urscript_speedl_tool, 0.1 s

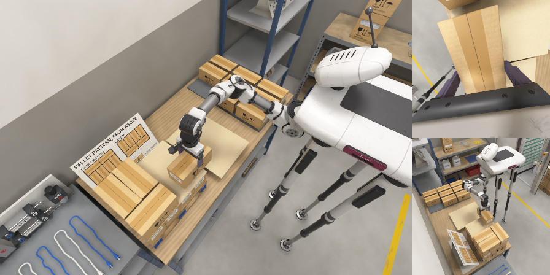R -69 889 497, -5 100 -6, -78 0 62, 95. Base. Camera 2081, 0 83 56, 100 0 0

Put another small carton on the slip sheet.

speedl(in_tool([0.098, -0.027, 0.008, 0.00, 0.00, 0.00]), a=5)
rq_move(46)
set_base([0.000, 0.000, 0.00])
